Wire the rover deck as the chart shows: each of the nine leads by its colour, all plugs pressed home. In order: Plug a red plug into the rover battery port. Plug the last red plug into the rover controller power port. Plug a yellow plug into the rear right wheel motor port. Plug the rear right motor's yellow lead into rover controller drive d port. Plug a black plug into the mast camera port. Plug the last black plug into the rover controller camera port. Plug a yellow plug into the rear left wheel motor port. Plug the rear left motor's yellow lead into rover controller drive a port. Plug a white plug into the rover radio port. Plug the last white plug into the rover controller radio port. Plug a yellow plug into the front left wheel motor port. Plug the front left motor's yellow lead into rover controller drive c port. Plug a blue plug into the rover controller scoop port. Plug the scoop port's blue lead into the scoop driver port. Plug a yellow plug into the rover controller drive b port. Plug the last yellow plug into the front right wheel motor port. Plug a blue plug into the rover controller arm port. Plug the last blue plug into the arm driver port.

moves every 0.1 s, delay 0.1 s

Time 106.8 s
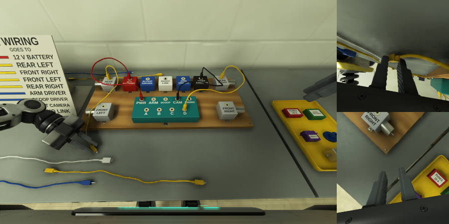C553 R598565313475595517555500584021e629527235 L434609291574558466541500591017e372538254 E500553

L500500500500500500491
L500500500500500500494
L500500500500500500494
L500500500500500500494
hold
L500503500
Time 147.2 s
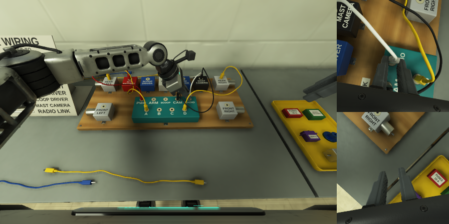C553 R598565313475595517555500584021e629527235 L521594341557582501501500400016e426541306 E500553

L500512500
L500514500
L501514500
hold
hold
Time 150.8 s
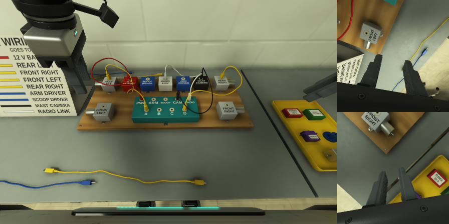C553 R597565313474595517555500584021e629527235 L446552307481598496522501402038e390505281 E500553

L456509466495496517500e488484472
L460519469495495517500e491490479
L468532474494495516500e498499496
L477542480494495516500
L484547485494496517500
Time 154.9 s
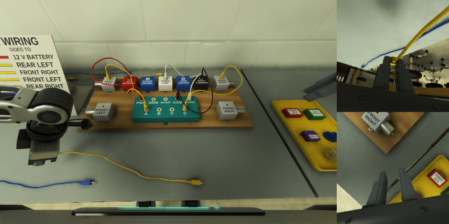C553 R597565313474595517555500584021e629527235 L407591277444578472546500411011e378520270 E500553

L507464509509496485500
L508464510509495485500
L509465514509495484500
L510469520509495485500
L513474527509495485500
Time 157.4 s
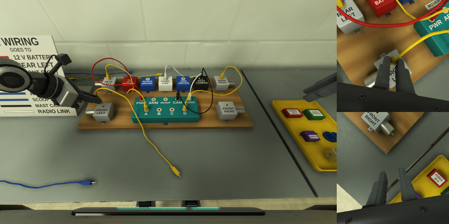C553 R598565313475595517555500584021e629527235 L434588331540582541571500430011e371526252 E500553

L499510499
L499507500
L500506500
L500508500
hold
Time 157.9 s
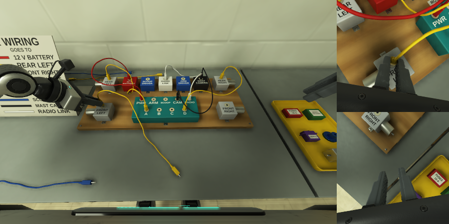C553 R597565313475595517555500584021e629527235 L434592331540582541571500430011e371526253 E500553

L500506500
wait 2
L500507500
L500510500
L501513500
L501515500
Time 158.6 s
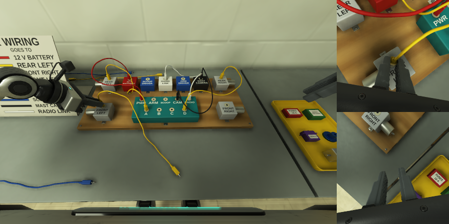C553 R597565313475595517555500584021e629527235 L434593331541581542571501430011e371527253 E500553

hold
hold
hold
L500505500
L500500499
L500499499
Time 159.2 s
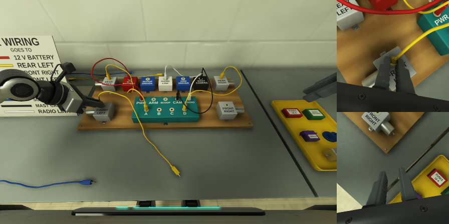C553 R597565313475595517555500584021e629527235 L434594331541581542571500430011e371527253 E500553

hold
hold
hold
L500499499500500500511
hold
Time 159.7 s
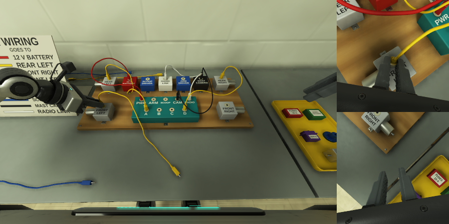C553 R598565313475595517555500584021e629527235 L434594330540582541571500430011e371527253 E500553

hold
hold
L499497499
L493485493
L487472487
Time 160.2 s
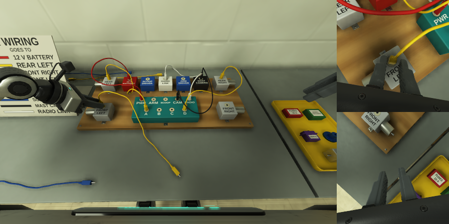C553 R597565313475595517555500584021e629527235 L433593330540582541571500430022e371527252 E500553

L482463481
L479458479499500500500
L478456480498498502500
L479457482496495504500
L481459485493491506500
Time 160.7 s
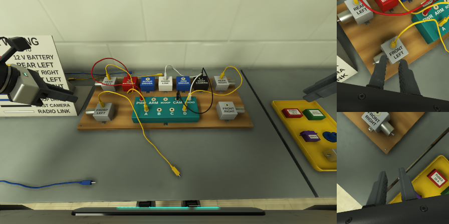C553 R598565313475595517555500584021e629527235 L423571320538583541573501432022e369530235 E500553

L485459487490488507500
L492459490488487508500
L499459491488487508500
L506462491488487507500
L513465490487486507500
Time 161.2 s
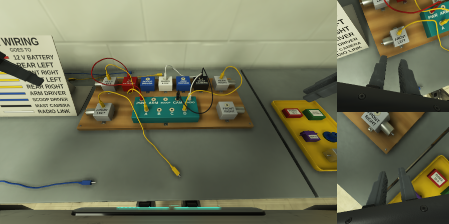C553 R598565313475595517555500584021e629527235 L418549313518594531586500449022e369526240 E500553

L521472487487486506500e510468535
L528481484487487506500e513467532
L532489482487487505500e515470530
L535496481487487504500
L537499480486487503500
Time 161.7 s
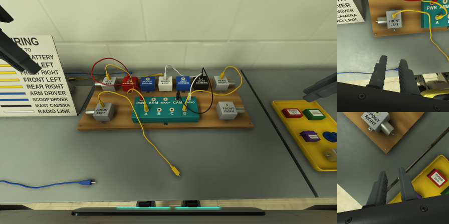C553 R598565313475595517555500584021e629527235 L432538305502599510596500472022e375510258 E500553

L539500480486487502500
L541500480486487501500
L542500479487487501500e525478524
L544501479487487500500e527479523
L545502480486486499500e527484523
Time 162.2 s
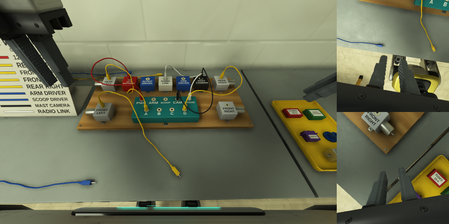C553 R598565313475595517555500584021e629527235 L453538294498599485600501496022e387498273 E500553

L544510481486486498500e525492523
L541519483486487497500e522499522
L534529486486487497500
L527536489487487496500
L521541492487487495500
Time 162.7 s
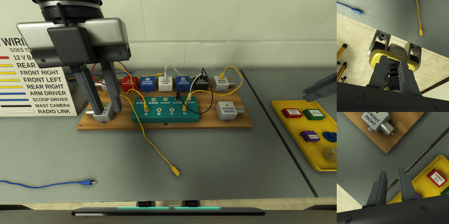C553 R597565313475595517555500584021e629527235 L474548284507592460598501521022e400494285 E500553

L517543495487486495500
L517544497488486495500e501528513
L518543498488487494500e500528511
L518542499488487493500
L519542500489487493500
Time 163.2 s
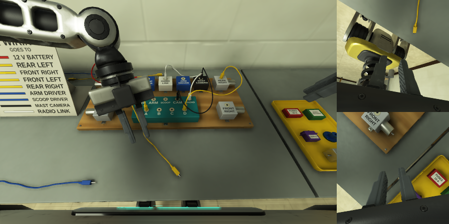C553 R598565313475595517555500584021e629527235 L484570282527578444590501544022e402508293 E500553

L519542501489486493500
L520542502489486492500
L520540502491487492500e504537504
L518537502492489493500
L514531498495493495500
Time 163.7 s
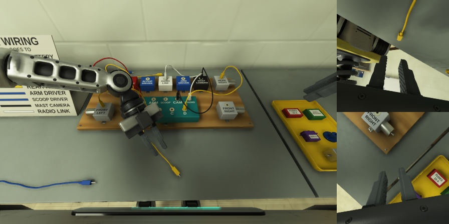C553 R598565313475595517555500584021e629527235 L495593282551561439577500564022e403529297 E500553

L510523495
L506512496
L502504499
hold
hold
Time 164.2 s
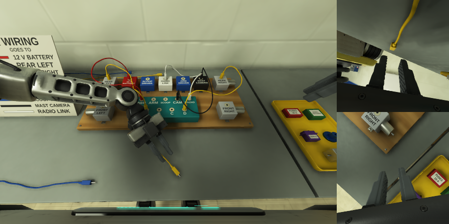C553 R597565313475595517555500584021e629527235 L498601281555557440574500567022e405538298 E500553

L507507491
L515515483500501500500
L516518481
L512517486500501500500
L508514491
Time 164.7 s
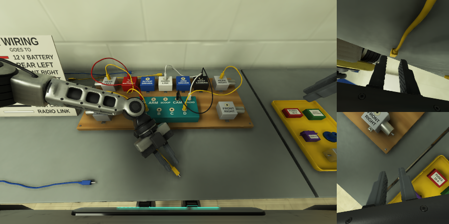C553 R597565313475595517555500584021e629527235 L504607275555557439575500567022e410541300 E500553

L504510495
L502505498
hold
L500501500500500500478
Le501498501
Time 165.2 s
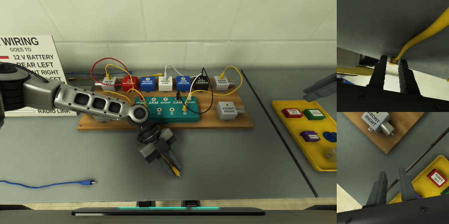C553 R598565313475595517555500584021e629527235 L505611273554557439575500566022e413545301 E500553

hold
hold
hold
hold
L497486501503501503500
L494470503506502506500
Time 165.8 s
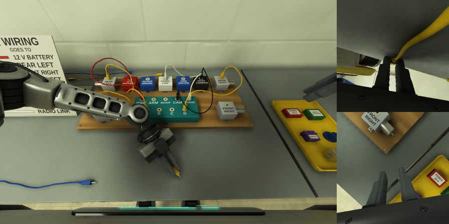C553 R598565313475595517555500584021e629527235 L505610273554558439575500566011e413544301 E500553

L492461505510504508500
L492460504513505510500e510440505
L493459504514505511500
L494459504514506512500
L495459505514506511500
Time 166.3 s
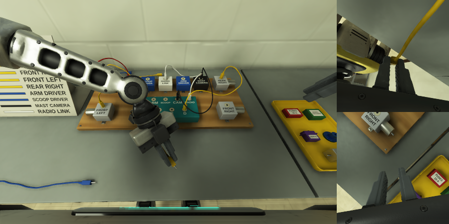C553 R597565313475595517555500584021e629527235 L501589275538578450580500560011e415517303 E500553

L496458506514505511500
L496458507515505510500e513451483
L496459509515506510500e512454480
L497460514515506510500
L498462521515505509500
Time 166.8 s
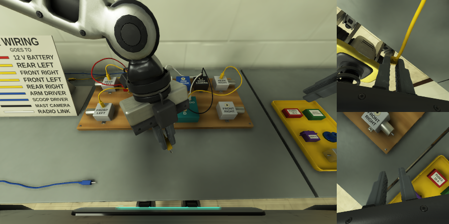C553 R597565313475595517555500584021e629527235 L499567280517595472586500552011e422490295 E500553

L499469531516505509500
L500479541516505509500
L502489547516505508500e521488495
L503498550516506508500e523491498
L503507550517506508500
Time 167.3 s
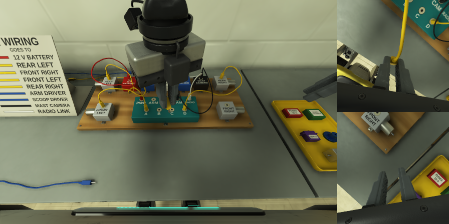C553 R597565313475595517555500584021e629527235 L499554299500600500590500543011e430478289 E500553

L504515548518505507500
L504525540518505507500
L504534532517505507500
L504540523517506506500e535504502
L504542516518506505500
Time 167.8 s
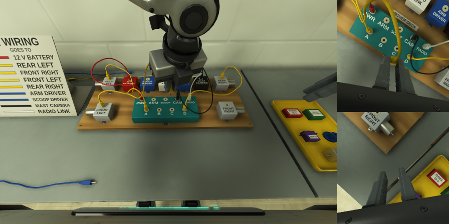C553 R597565313475595517555500584021e629527235 L501566321487594532594501534011e445479291 E500553

L504542512518506505500e540511503
L504541509515505504500e533523511
L503535504509503502500e518528516
L501528500e505526516
L500516499e499516510
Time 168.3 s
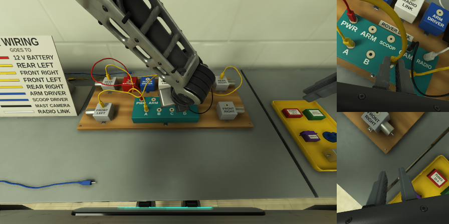C553 R597565313475595517555500584021e629527235 L503587326484582555596500527011e462488295 E500553

hold
hold
hold
hold
L500505500e500506503
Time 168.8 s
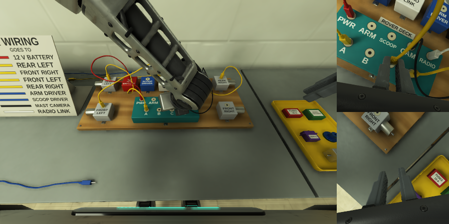C553 R598565313475595517555500584021e629527235 L503589326485582555596500527011e462491297 E500553

L500510500e499512507
L500510500e499513507
L500507500e497511506
L500507499e497511506
L500508500e498511506
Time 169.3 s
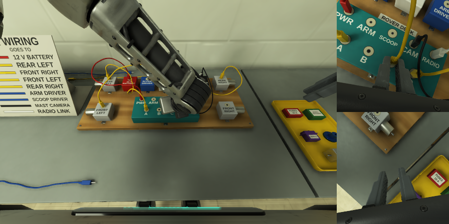C553 R597565313475595517555500584021e629527235 L503593326485582555596500527011e461496300 E500553

L500507500e499508504
Le499505502
hold
hold
hold
L500507500e497507504
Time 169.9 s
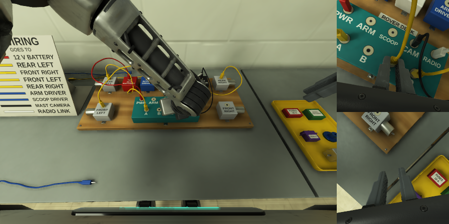C553 R598565313475595517555500584021e629527235 L503594326484582556596500527011e460499301 E500553

L500510500e497512506
L500513500e497514506
L500513500e497514506
L500511500e498511504
hold
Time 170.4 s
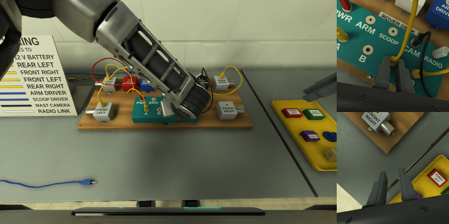C553 R598565313475595517555500584021e629527236 L503595327484581557596500527011e459502304 E500553

hold
hold
L500505500e494508504
L500500499e488509506
L500499499e491507504
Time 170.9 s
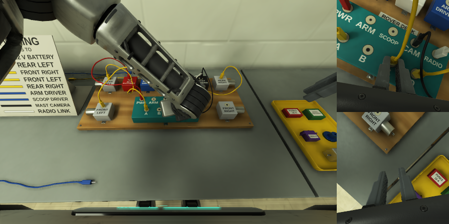C553 R598565313475595517555500584021e629527235 L503595326484581556596500527011e458503304 E500553

hold
hold
hold
L500498499500500500511
hold
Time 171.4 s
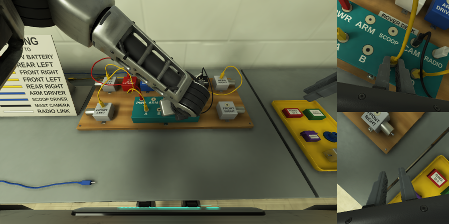C553 R598565313475595517555500584021e629527235 L503595326485582555596500527011e456505305 E500553

hold
L500500500
L501498499
L503487490
L505473481
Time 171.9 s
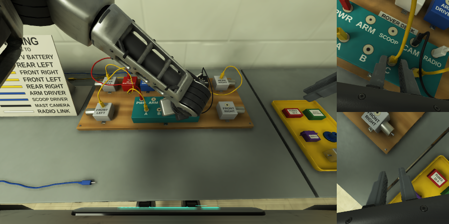C553 R597565313475595517555500584021e629527235 L504593325485582555596500527022e456505305 E500553

L507462475
L508458472
L506458471497498500500e498474488
L502459472494495499500e493475488
L495461473491492497500
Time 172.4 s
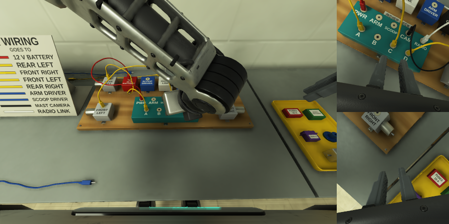C553 R597565313475595517555500584021e629527235 L507572311484584553596500529022e455493300 E500553

L487463475488489495500
L477468478486488495500
L469473480486488494500
L464480481487488493500
L460486480487487493500
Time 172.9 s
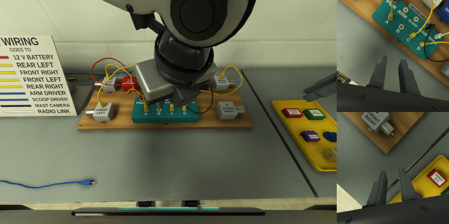C553 R597565313474595517555500584021e629527235 L496555298485594530588499547022e438486296 E500553

L458492480487487493500
L457497480487488492500
L458500480488488491500
L458501480488487491500
L458501481488487490500
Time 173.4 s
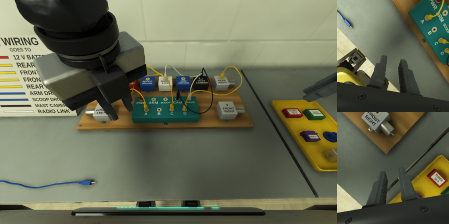C553 R598565313474595517555500584021e629527235 L474552288496600506576499565022e407492289 E500553

L458501481489488490500e442530455
L458501481490488489500e447533445
L459500481490488489500
L459500481490488489500
L459500481491488488500
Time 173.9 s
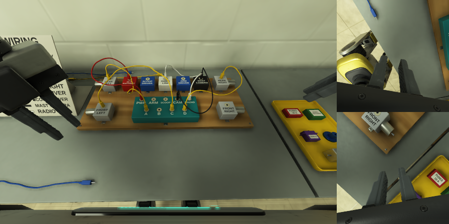C553 R598565313474595517555500584021e629527235 L451551278517598489559499580022e377510264 E500553

L460503482491488488500
L461508483492488488500
L465518485493488487500
L471528487493488487500
L479536492494487487500e515527447
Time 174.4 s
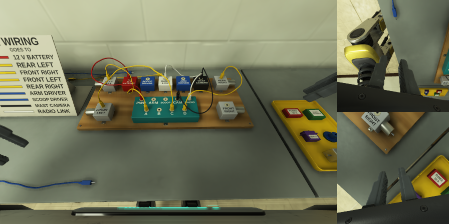C553 R598565313474595517555500584021e629527235 L431557269543588482540499592022e370533226 E500553

L487541495495488487500e516521455
L491543496496488487500e517515462
L492543497496488487500e515509468
L492543498497488486500e514508475
L493543498498488486500e513509480
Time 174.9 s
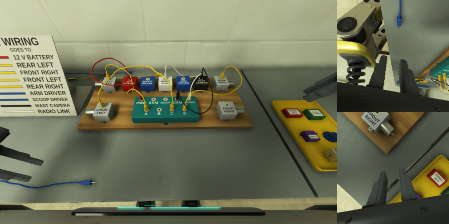C553 R598565313475595517555500584021e629527235 L425579266568572487518500598022e378543203 E500553

L495542498499489487500e511510485
L497539498500490489500e509511491
L502532499500493493500e505508496
L506523499e501504501
L505512500e500503502
